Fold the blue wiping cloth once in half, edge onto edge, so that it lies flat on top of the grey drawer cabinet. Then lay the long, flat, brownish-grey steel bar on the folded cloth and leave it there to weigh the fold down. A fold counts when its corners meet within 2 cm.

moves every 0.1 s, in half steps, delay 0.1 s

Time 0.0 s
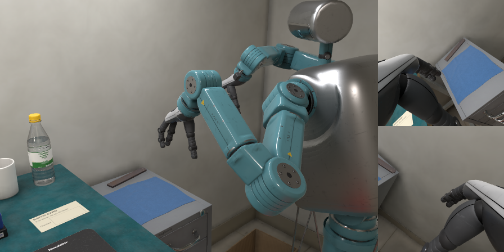C519 R534588564500600500433500574096t515488623i521606624m504606625e596545603 L492589469500600500567500426096t515512623i521394624m504394625e542584405

hold
Rm500498500
Ri498500500m500481499
Ri496500500m500456485
Ri495500500m501445462
Rm502460457
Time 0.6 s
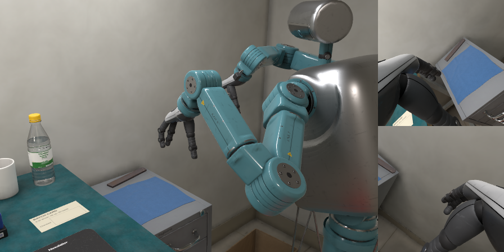C519 R534588564500600500433500574080t515488623i517606624m504560609e596545603 L493589469500600500567500426096t515512623i521394624m504394625e542584405

Ri498500500m502483470
hold
Rm500499494
Rm500500495
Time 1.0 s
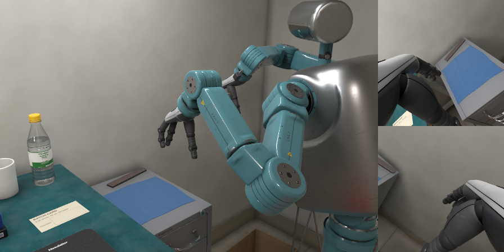C519 R534588564500600500433500574072t515488623i516605624m506543578e596545603 L493589469500600500567500426096t515512623i521394624m504394625e542584405

R500500498
R501504492494502500500
R501510482486504501500e502506504
R500516472476506500500e504500504
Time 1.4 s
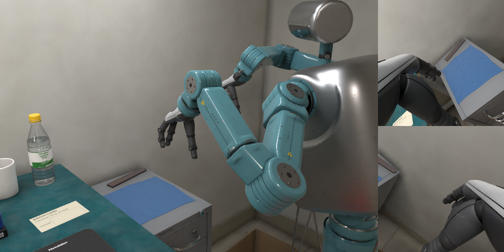C519 R534589561500600495434504575072t515488623i516605624m506544574e595545603 L493589469500600500567500426096t515512623i521394624m504394625e542584405

R503520458466508499500e504502504
R505522444456512498500e503510506
R508522432446518496500e501514506
R510518423436526493500e503514508
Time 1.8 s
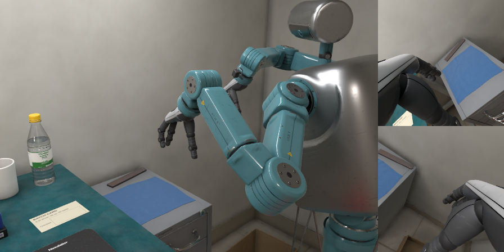C519 R535593549500593464441529576072t515488623i516606624m506544574e596547604 L493589469500600500567500426096t515512623i521394624m504394625e542584405

R513508413429532488500e505512508
R516496407419540481500e507516511
R516484403412548473500e505522510
R512468405407554462500e505522510
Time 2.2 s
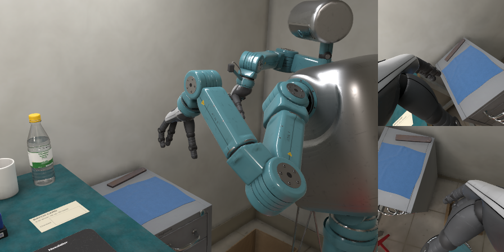C519 R538591527492559420469575558072t515488623i516606624m506544574e597550606 L493589469500600500567500426096t515512623i521394624m504394625e542584405

R505448410404560452500e505522508
R498432422401566440500e507524511
R487422441398570427500e509526511
R473418462395572415500e509528511
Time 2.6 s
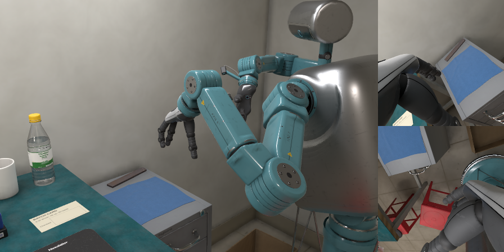C519 R536576510461503408524597493072t515488623i516606624m506544574e598555607 L492589470500600500567500426096t515512623i521394624m504394625e542584405

R461416483393570407500e509526511
R452422502394566401500e509526511
R448430520394560399500e507522509
R449444530396554399500e507518507
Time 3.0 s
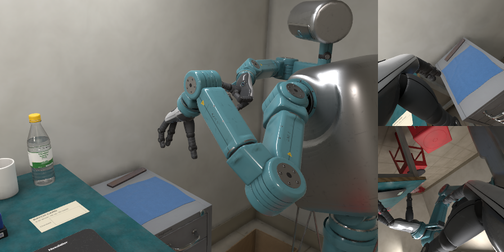C519 R525558511417490445550528418072t515488623i516606624m506544574e600559609 L493589469500600500567500426096t515512623i521394624m504394625e542584405

R453460538400550401500
R456478547403548406500
R459498553407546410500e507512507
R465516555409544412500e506508504
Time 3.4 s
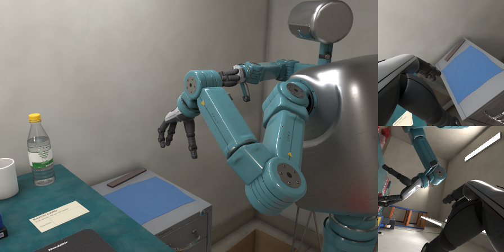C519 R515555521408528473506441419072t515488623i516606624m506544574e601561611 L493589470500600500567500426096t515512623i521394624m504394625e542584405

R473532556413544416500e506508504
R483546555418546421500e506508504
R492556553426548426500e506506504
R502562548434546430500e504504504
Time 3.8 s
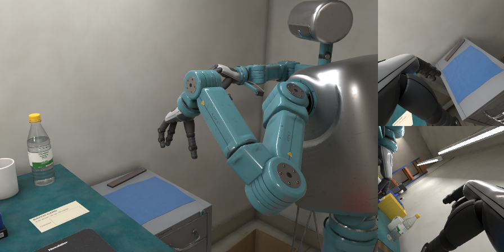C519 R511565533427563473443423474072t515488623i516606624m506544574e603562612 L493589470500600500567500426096t515512623i521394624m504394625e542584405

R510564545441546437500e504502504
R517562542449544444500e504502502
R523558536458542450500e504500502
R527554532465540457500e502500502
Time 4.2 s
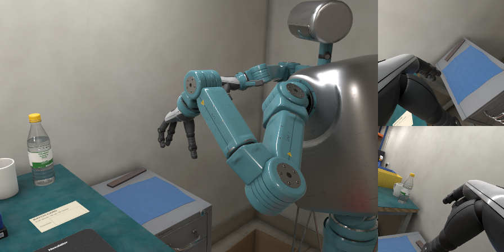C519 R516579542448578464414454523072t515488623i516606624m506544574e604563613 L493589469500600500567500426096t515512623i521394624m504394625e542584405

R526548528473536464500e502500502
R524538522478528470500e502500500
R523530516484522477500e502498500
R517522513489518483500
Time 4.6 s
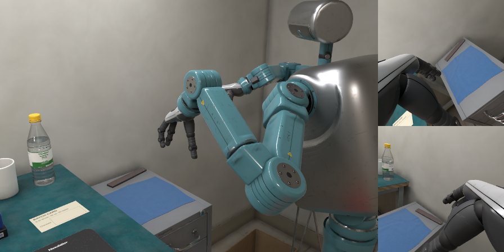C519 R521588546458582460415480548072t515488623i516606624m506544574e604564613 L493589469500600500567500426096t515512623i521394624m504394625e542583405

R511514509495512488500
hold
hold
hold
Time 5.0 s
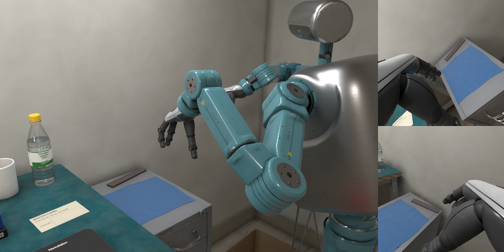C519 R523590548461583461417486553072t515488623i516606624m506544574e604564613 L493589469500600500567500426096t515512623i521394624m504394625e542584405

Rt500503501i500497501 L464504519504500502500t500497501i500503501m500503500
Rt500509502i500492502 L431506538506502504500t500492501i500508501m500509500
Rt500511501i500489501 L416508547505502506500t500488501i500511501m500512500
Rt500512500i500487500 L416508547507502509500t500488500i500512500m500512500
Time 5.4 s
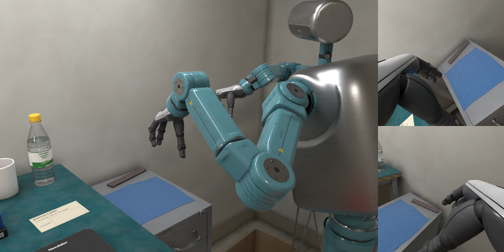C519 R523590548461583461417486553059t515496625i516597626m506544574e604564613 L481590476498600503567504425086t515504625i521403626m504402625e534580407

R500500500t500510500i500489500 L416508547507502509500t500489500i500511500m500512500
Rt500511500i500488500 L414508547507502507500t500488500i500511500m500512500
Rt500512500i500487500 L414508547507502507500t500487500i500511500m500512500
Rt500511500i500488500 L420508544507502509500t500488500i500511500m500512500
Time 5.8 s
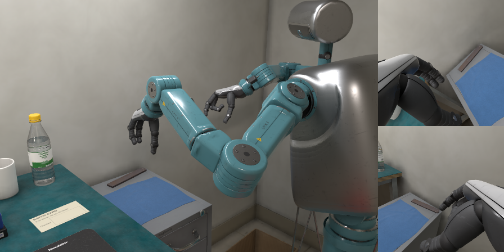C519 R523590548461583461417486553038t515510625i516581625m506544574e604564613 L463592486494599508565510425057t515489625i521417626m504417625e522575412

Rt500510500i500488500 L450504528t500490500i500512500m500512500
Rt500509500i500495500 Lt500491500i500510500m500507500
Rt500509500i500495500 L498498500502500502500t500496500m500505500
Rt500501499i500495499 Lt500497500m500503500
